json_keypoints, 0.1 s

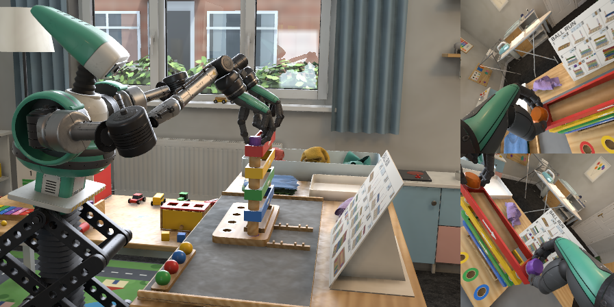R 576 -49 306, 0 0 -100, 94 34 0, 27, tips 14 26 124, 24 68 125, 5 68 125, -10 43 56, -22 42 51. L 589 229 306, 1 1 -100, -99 -11 -1, 26, tips 15 -25 124, 24 -65 125, 6 -67 126, -10 -43 56, -22 -42 51. Base. Camera 731 -1541 549, -14 97 -19, 99 15 1
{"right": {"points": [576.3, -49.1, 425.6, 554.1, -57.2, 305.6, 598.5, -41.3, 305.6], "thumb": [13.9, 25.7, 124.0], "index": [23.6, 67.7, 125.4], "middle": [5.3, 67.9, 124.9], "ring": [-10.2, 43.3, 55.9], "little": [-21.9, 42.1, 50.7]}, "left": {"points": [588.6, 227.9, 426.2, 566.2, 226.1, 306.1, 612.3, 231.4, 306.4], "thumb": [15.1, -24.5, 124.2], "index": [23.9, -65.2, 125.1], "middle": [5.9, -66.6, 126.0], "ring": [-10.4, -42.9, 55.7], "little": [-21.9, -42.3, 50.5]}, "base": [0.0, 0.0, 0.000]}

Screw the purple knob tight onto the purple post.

{"right": {"points": [576.4, -48.2, 425.9, 553.6, -56.4, 305.9, 599.0, -40.7, 305.8], "thumb": [13.9, 24.3, 124.0], "index": [23.6, 68.9, 125.4], "middle": [5.4, 68.9, 124.9], "ring": [-10.6, 43.0, 55.6], "little": [-21.4, 41.6, 51.1]}, "left": {"points": [588.6, 228.4, 425.8, 565.7, 226.6, 305.7, 612.8, 231.8, 306.0], "thumb": [15.4, -23.3, 124.2], "index": [23.8, -66.4, 125.2], "middle": [6.4, -67.9, 126.0], "ring": [-10.6, -43.1, 55.5], "little": [-21.5, -42.3, 50.4]}}
